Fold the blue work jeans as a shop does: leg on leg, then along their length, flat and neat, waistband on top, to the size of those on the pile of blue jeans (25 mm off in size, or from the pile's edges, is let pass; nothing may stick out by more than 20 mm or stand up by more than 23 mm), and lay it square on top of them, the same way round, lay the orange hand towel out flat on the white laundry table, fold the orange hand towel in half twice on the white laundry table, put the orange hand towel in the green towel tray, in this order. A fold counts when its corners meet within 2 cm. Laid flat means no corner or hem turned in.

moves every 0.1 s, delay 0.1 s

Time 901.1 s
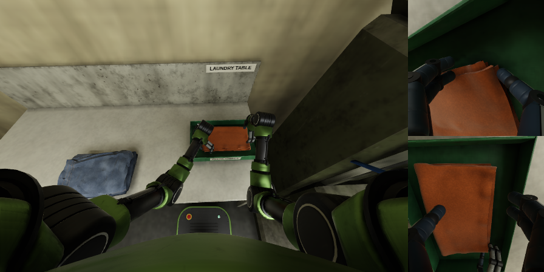C557 R565675367500600500510500400090t500446646i512553647m488553647e554650269 L502704355530594485415533540060t500539645i512462647m488462647e458645279 E500557

L495494500
L492493500
L490492500
L490490500
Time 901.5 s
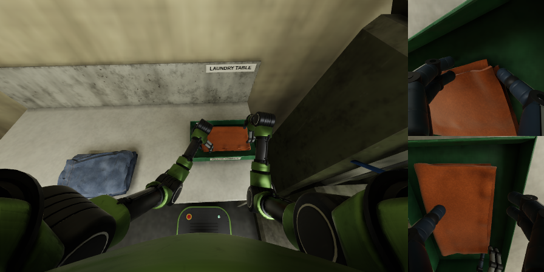C557 R565675367500600500510500400090t500446646i512553647m488553647e554650269 L500702355530594484415534541060t500540645i512462647m488462647e458645280 E500557

L492487501
L494485501
L496485501
L498488500
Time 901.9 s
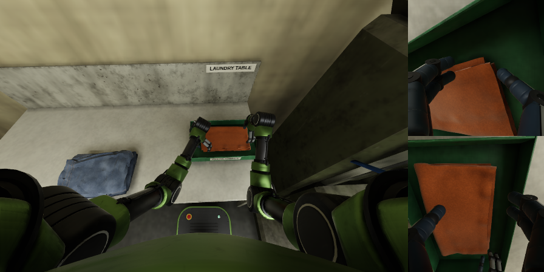C557 R565675367500600500510500400090t500446646i512553647m488553647e554650269 L498698356530594484415534541060t500540645i512462647m488462647e457645279 E500557

hold
hold
hold
hold
L503505497503500504500
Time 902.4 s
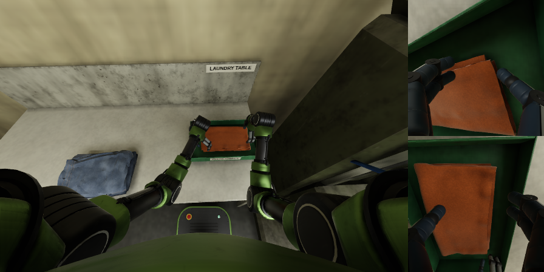C557 R565675367500600500510500400090t500446646i512553647m488553647e554650269 L497696356529594484415534541060t500540645i512462647m488462647e457645280 E500557

L506511494505500508500
L509516493506501512500
L510517494507501513500
L510515496506501512500
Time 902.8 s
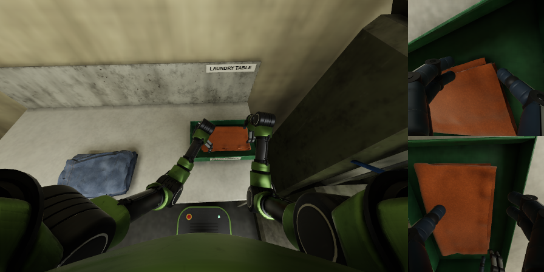C557 R565675367500600500510500400090t500446646i512553647m488553647e554650269 L499700355521597488413524542060t500540645i512462647m488462647e458645278 E500557

L508513498505500510500
L506511499504498508500
L505509500503496506500
L504507500503495505500
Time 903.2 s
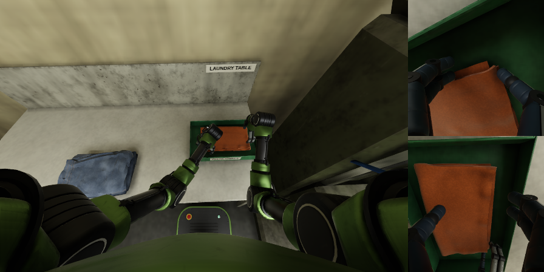C557 R565675367500600500510500400090t500446646i512553647m488553647e554650269 L501705355510599494410512543060t500540645i512462647m488462647e462645278 E500557

L503505501502495504500
L502503500
L501501500501498501500t500499500
hold
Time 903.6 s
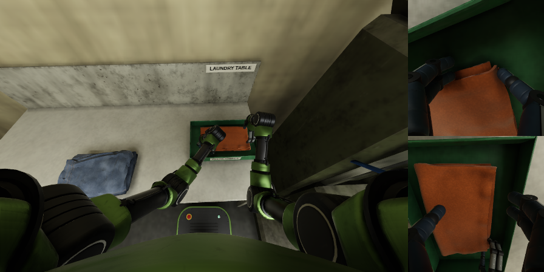C557 R565675367500600500510500400090t500446646i512553647m488553647e554650269 L503706355506600496408507539061t500540645i512462647m488462647e464644279 E500557

hold
Lm500499500
hold
hold
hold
hold
L499501499
hold
hold
L500500499
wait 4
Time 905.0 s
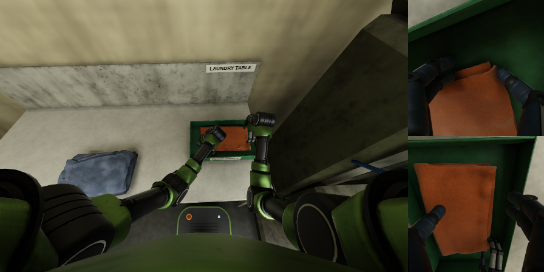C557 R565675367500600500510500400090t500446646i512553647m488553647e554650269 L503707355506600497408506538060t500539645i512462647m488462647e464644279 E500557

L499501499
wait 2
L499501499
Lt500497500i500502500m500502500
L498502500t500492499i500506499m500506499
L497501500t500487498i500510499m500510499
Lt500488498i500510499m500510499
L498501500t500489498i500510499m500511499
L497501500t500494499
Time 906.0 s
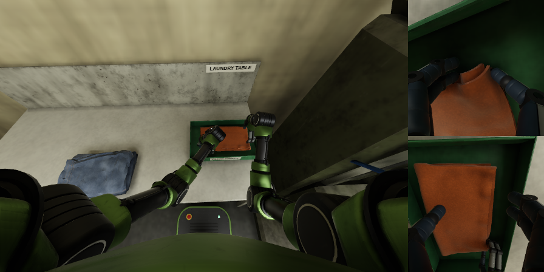C557 R565675367500600500510500400090t500446646i512553647m488553647e554650269 L502707355506600497408506538042t500528644i512470646m488469646e464644279 E500557

Lt500497501i500504500m500505500
Lt500500501
L498501499t500501502i500500501
hold
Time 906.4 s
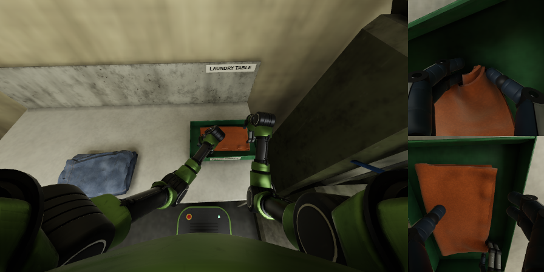C557 R565675367500600500510500400090t500446646i512553647m488553647e554650269 L502707356506600497408507538031t500523644i512476646m488474646e464644279 E500557

Lt500501501
hold
hold
L499501499
Lt500502501m500501501
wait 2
L498501500
L497501500499500500500t500503501i500499501m500501500
L495501501t500507501i500495501m500496500
L494501501t500506500i500496500m500497500
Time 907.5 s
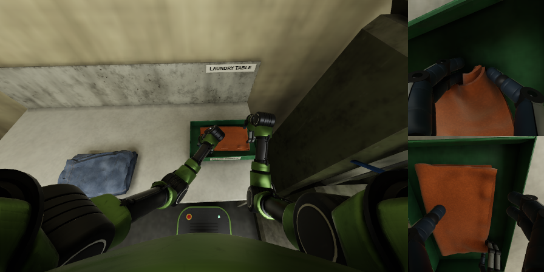C557 R565675367500600500510500400090t500446646i512553647m488553647e554650269 L501707356506600497408507538033t500524645i512475647m488474647e464644279 E500557

L494501501t500512500i500491500m500492500
L494500501t500507500i500497500m500497500
L494499501t500514500i500492500m500491499
L494498500t500510501i500497500m500494500
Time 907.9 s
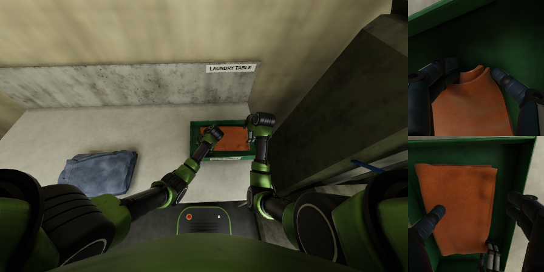C557 R565675367500600500510500400090t500446646i512553647m488553647e554650269 L500707357506600496408507538047t500532645i512469647m488467647e463644280 E500557

L494497500t500515500i500492500m500489499
L495496501t500511500i500494500m500492500
L496493501t500504500m500497500
L498491500t500497500m500501500
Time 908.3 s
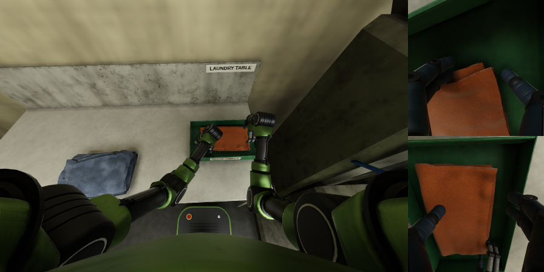C557 R565675367500600500510500400090t500446646i512553647m488553647e554650269 L498706357506600496408507538071t500547645i512461647m488457646e463644279 E500557

L499487499t500494500m500503500
L500484498
L499480499
L498479499
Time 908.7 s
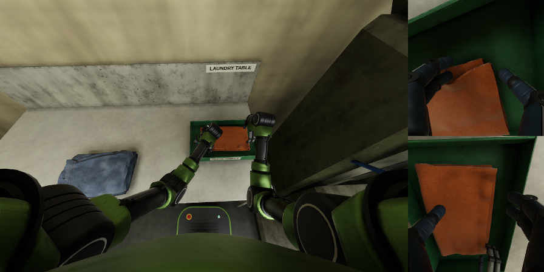C557 R565675367500600500510500400090t500446646i512553647m488553647e554650269 L498702357506600496408507538065t500542645i512460647m488459646e462644279 E500557

L498484500
hold
L499496499
hold
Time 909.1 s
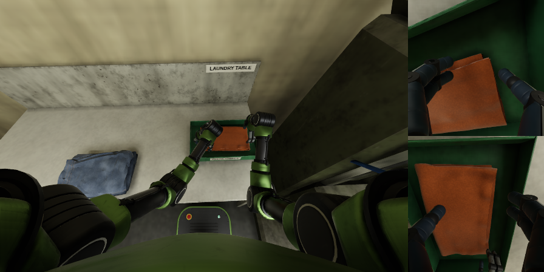C557 R565675367500600500510500400090t500446646i512553647m488553647e554650269 L498698357506600496408507538065t500542645i512460647m488459646e462644279 E500557

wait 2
R498500501500498500500 L500499500500501500500
R497501503500495500500 L500498500501503501500t500502500i500497500m500498500
R495502506500491500500 L500496501501505501500
R494504508501487500500 L500494502501507502500t500504500i500496500m500496500
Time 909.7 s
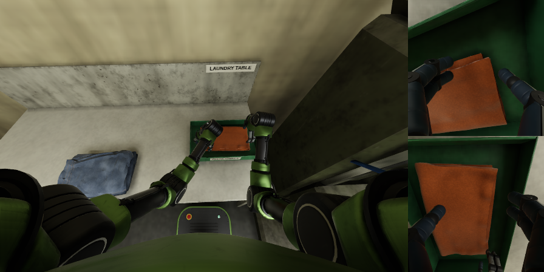C557 R564675368500600499512499401090t500446646i512553647m488553647e554650269 L498697357506600496408507539065t500542645i512460647m488459646e462644279 E500557

R492505510501483500500 L500493502501509502500t500504500i500496500m500496500
R491506513500480501500t500497500i500503500m500503500 L501492503502512502500t500504500i500496500m500496500
R490506515500478501500 L501492503502513502500t500504500i500496500m500496500
R489506516500478501500 L501491503502513503500t500504500i500496500m500496500
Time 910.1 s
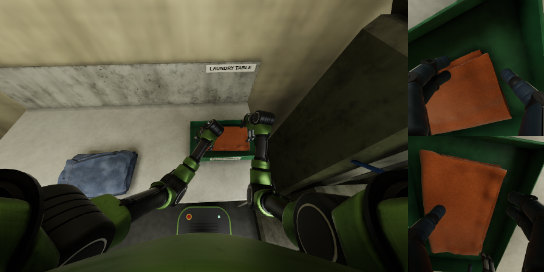C557 R562677371500600500528500404091t500446646i512553647m488553647e555649272 L498695358503600497412504548074t500546645i512455647m488455646e463644279 E500557

R489507516500478500500 L501492504502513503500t500504500i500495500m500495500
R488508516501477500500 L501492505502513503500t500503500
R488509516501477500500 L501494505502515503500
R488509515501477501500 L502495504503516502500t500504500i500496500m500497500
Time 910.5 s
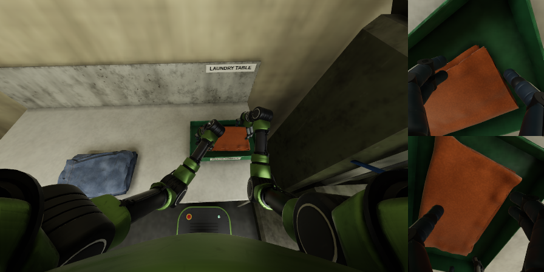C557 R559680377500600499551499414095t500443646i512556647m488556647e555647278 L499693360500600499420500560083t500550645i512451647m488451646e463644278 E500557

R489508514500477501500 L502497504503517502500t500504500i500496500m500496500
R489509513500477500500t500497500i500503500m500503500 L501498504504517502500t500504500
R489509513500478500500 L501498505504517502500
R489510512500478500500 L500499505504517502500t500504500i500496500m500496500
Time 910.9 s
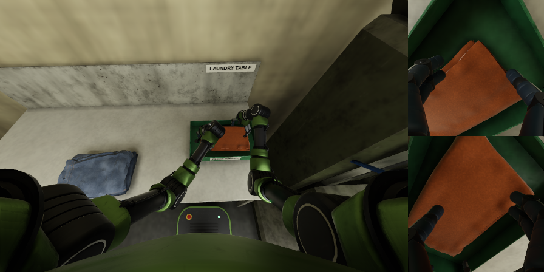C557 R555683382499600499572500431096t500443646i512556647m488556647e556644285 L499692361497600502433496574090t500554645i512447647m488447646e462645276 E500557

R489509512501478500500 L501499505503517502500t500504500i500496500m500496500
R489509512501477500500 L501499505503517502500
R489509511501477500500 L501499505504516502500m500498500
R489509511500477500500t500495500i500505500m500505500 L501499504504517502500t500504500i500496500m500496500
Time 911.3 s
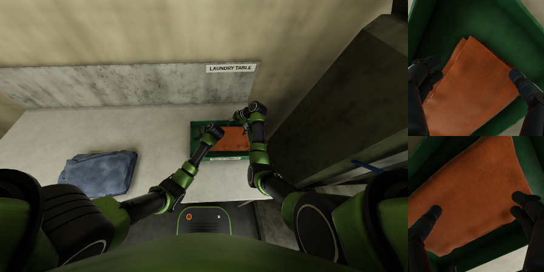C557 R552686386500600500587500451101t500441646i512558647m488558647e556640291 L500692363495600506449492585098t500558645i512443647m488443647e461646274 E500557

R489510511500478500500 L501501504504518502500t500505500i500494500m500494500
R489512511500479500500 L501502505504519502500t500504500i500496500m500496500
R489513510500481500500 L501505505505520501500t500506500i500494500m500494500
R490514508500482501500 L501507504506521501500t500504500m500496500
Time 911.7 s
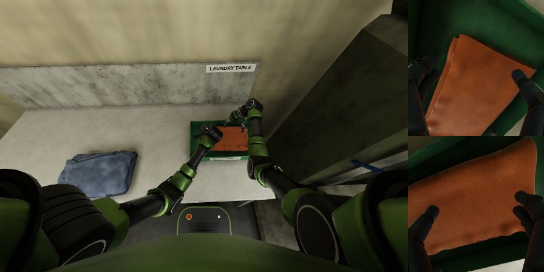C557 R549690390500600500597500474109t500436646i512562647m488562647e556635299 L500692365495599512467487593107t500562646i512439647m488438647e459648272 E500557

R491514507500483501500 L501508503506522501500
R493514505500484500500 L501508503506521501500
R495515504501488500500 L501511503505515500500
R496516502 L501513503503509500500
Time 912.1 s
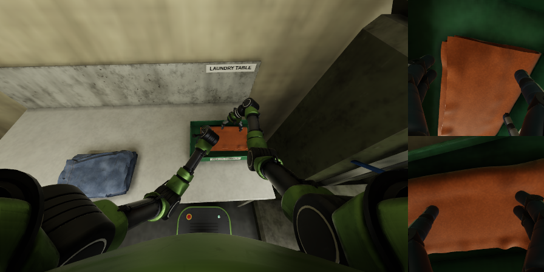C557 R546695393500600499600500494110t500436646i512563647m488563647e556630305 L501695366497598518490481598115t500566646i512434647m488435647e455649268 E500557

R498515501500497500500 L501513502
R499512500 L501511501
R499509499 L500508502
R499506499 L499508504
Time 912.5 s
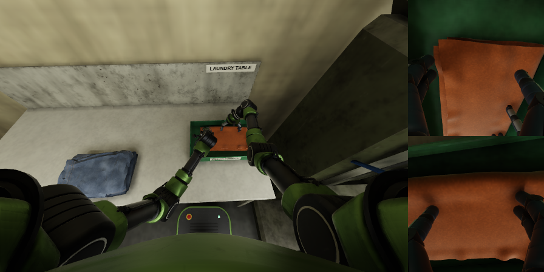C557 R545700394500600499600500500110t500436646i512563647m488563647e556627309 L501699368498598521498479598115t500566646i512434647m488435647e454650267 E500557

L499507505
R499501498 L499506506
hold
hold
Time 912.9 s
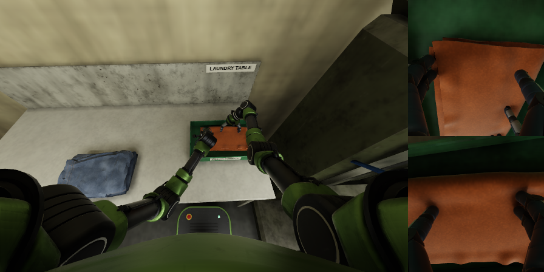C557 R545702394500600499600500500110t500436646i512563647m488563647e556626309 L501702369498598521498479598115t500566646i512434647m488435647e455649268 E500557

L500500500
hold
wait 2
R500501499
Ri500499499m500500499
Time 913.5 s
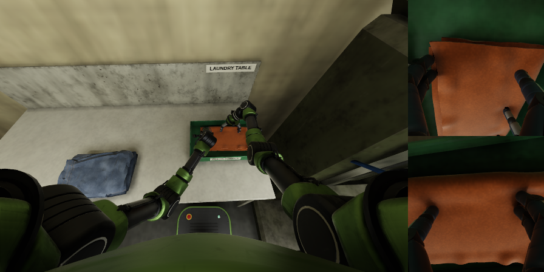C557 R545702394500600499600500500111t500436646i512563647m488563647e556626309 L501702370498598521498479598115t500566646i512434647m488434647e455649268 E500557

R500502499
hold
R499501498
R499501498
Rt500501500i500500501
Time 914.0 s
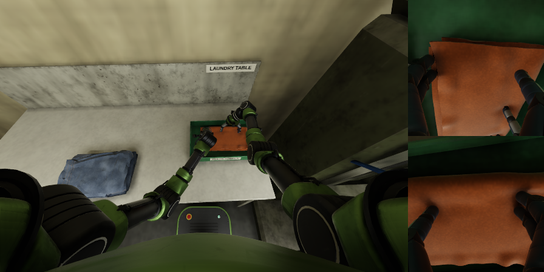C557 R545703394500600499600500500111t500436646i512563646m488563646e556626310 L501702370498598521498479598115t500566646i512434647m488434647e455649269 E500557

R499502499m500499501
hold
Ri500499501
hold
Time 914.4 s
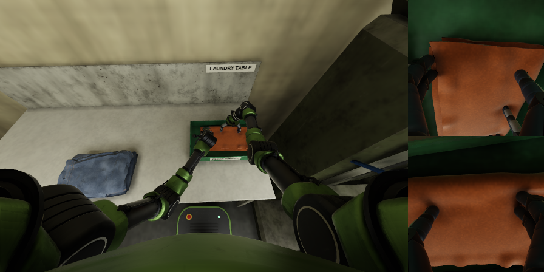C557 R545703394500600499600500500110t500436646i512564646m488564646e556626310 L501702370498598521498479598115t500566646i512434647m488434647e455649269 E500557

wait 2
R500502498i500498500 L500501499
hold
L500502499
L499502500
Rm500498501 L499502500
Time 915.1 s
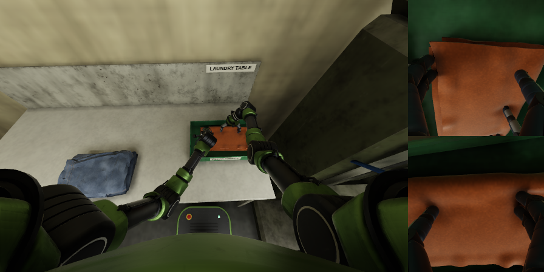C557 R545703394500600499600500500110t500436645i512563646m488563647e556626310 L501703370498598521498479598115t500566646i512434647m488434647e455649269 E500557

L499502500
R499502498 L500502499
hold
Li500501499
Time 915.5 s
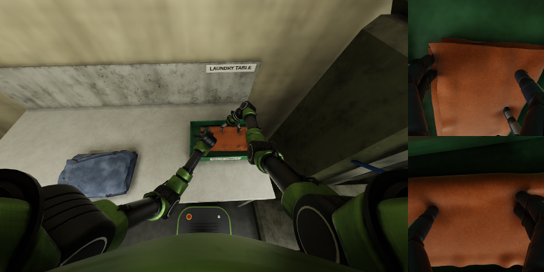C557 R545703394500600499600500500110t500436645i512563646m488563647e556626310 L501703370498598521498479598115t500566646i512434647m488434647e455649269 E500557

Rm500498500 L499501500
Ri500498501 L497501501
L496500501
L495500501
Rt500500499 L494501500
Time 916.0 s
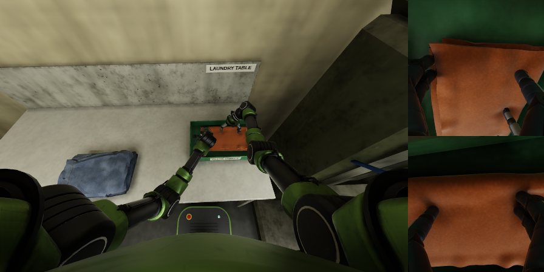C557 R545703394500600499600500500110t500436645i512563647m488563647e556626310 L501704371498598521498479598115t500566646i512435646m488434647e455649269 E500557

Rt500500499 L494501500i500500501
Rt500501500 L494501500
Rt500500501 L495501500
L495501500
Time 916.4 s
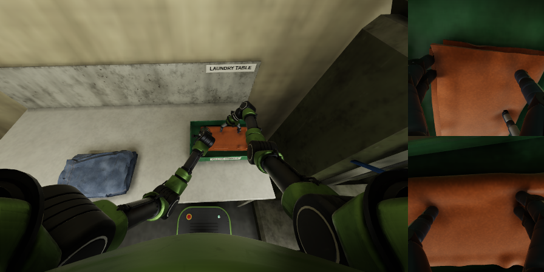C557 R545703394500600499600500500110t500436645i512563647m488563646e556626310 L499704371498598521498479598115t500566646i512434646m488434647e455649269 E500557

R500502498 L495501500
Ri500498500 L494501500
L494501500
R499502498t500501500 L495501500
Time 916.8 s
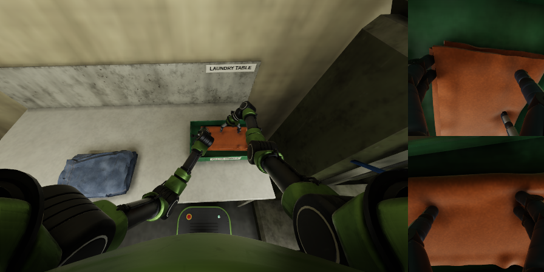C557 R545704394500600500600500500111t500435645i512563647m488563647e556626310 L498704371498598521498479598115t500566646i512435647m488434646e454649269 E500557

hold
hold
Lm500501500
Rt500501501m500499501
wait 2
Ri500498501m500499500 L499499499
Rt500501500 L499497498501501500500
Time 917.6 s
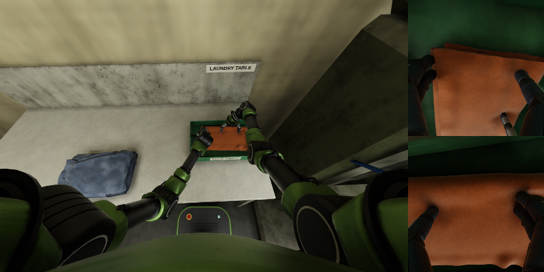C557 R545703394500600499600500500110t500436646i512563646m488563647e556626310 L497704371498598521498479598115t500566646i512434647m488435646e454650269 E500557

L499496496
L499495494
L500493493
Rt500501500 L500490493
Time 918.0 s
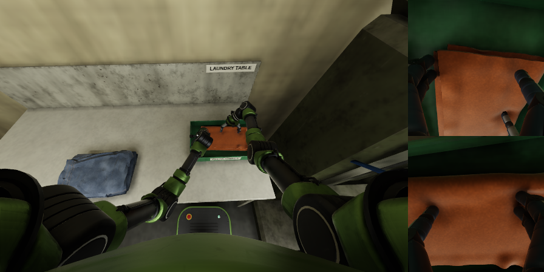C557 R545703394500600499600500500110t500436646i512563647m488563647e556626310 L496703370498598521498479598115t500566646i512435647m488435646e453650267 E500557

L500487493
L500483494
L500479496
L500475499
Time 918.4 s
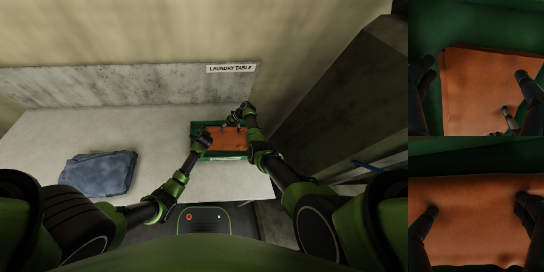C557 R545704394500600499600500500110t500436645i512563647m488563647e556626310 L497699368498598522499478598115t500566646i512435647m488435646e452650265 E500557

L500475501
L499477502
L499484502
hold
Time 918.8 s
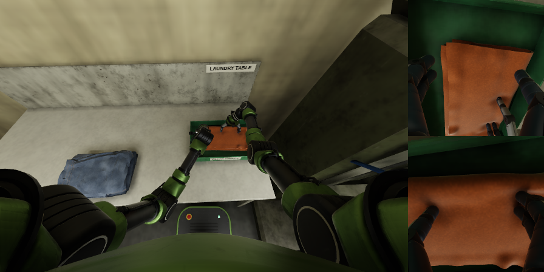C557 R545704394500600499600500500110t500436645i512563647m488563647e556626310 L496691368498598522498478598115t500566646i512435647m488435646e453650266 E500557

L500496500
hold
Ri500498500
hold
hold
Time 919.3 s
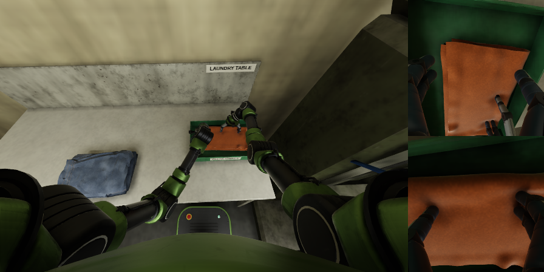C557 R545704394500600499600500500110t500436645i512563646m488563647e556626310 L497690369498598522498478598115t500566646i512435647m488435646e453650267 E500557

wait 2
R499502496
R499502495500499500500
R499502492i500498501
R499502490
R499502488500499501500
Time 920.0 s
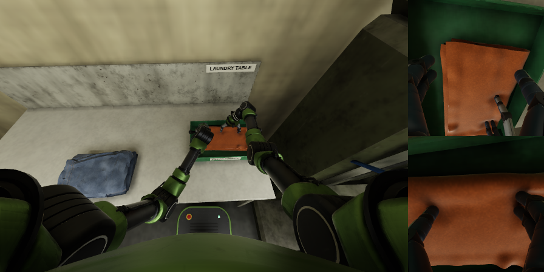C557 R545704393501600500600500501110t500436645i512563646m488563647e556627309 L497690369498598522498478598115t500566646i512435647m488435646e453650266 E500557

R499502487m500499501
R499502486500498501500
R499502486t500501500
R499502486
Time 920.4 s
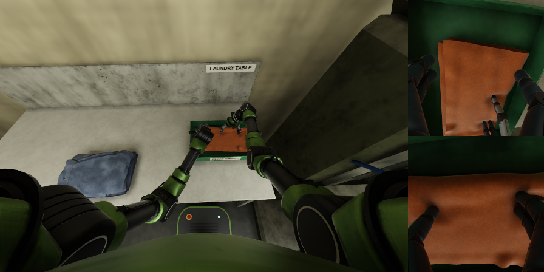C557 R545703391500600500600500502110t500436645i512563647m488563647e556630305 L497690369498598522498478598115t500566646i512435647m488435646e453650266 E500557

R499502487499499500500m500499500
R499503487499499500500
R499502487
R499502487499499501500
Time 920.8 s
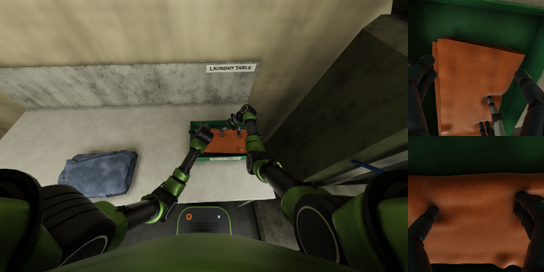C557 R544703387500600500600500504109t500437645i512563647m488563647e555633302 L497690369498598522498478598115t500566646i512435647m488435646e453650266 E500557

R499502489
R499502491500499501500
Rt500499500
hold
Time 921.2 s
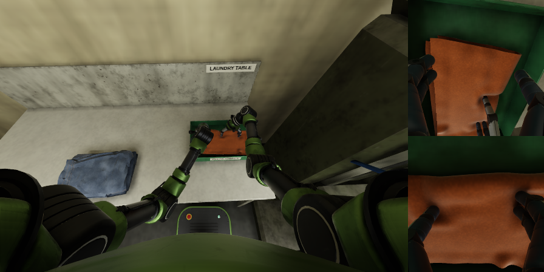C557 R544703384500600500600500505109t500437645i512563647m488563647e555635299 L497690369498598522498478598115t500566646i512435647m488435646e453650266 E500557

hold
R500502497499500500500i500499500m500500499
Rm500500499
Rt500500501m500501500
Rm500500501 Lt500496500i500504500m500505500
R500499497m500500501 L500500502t500495500m500506500
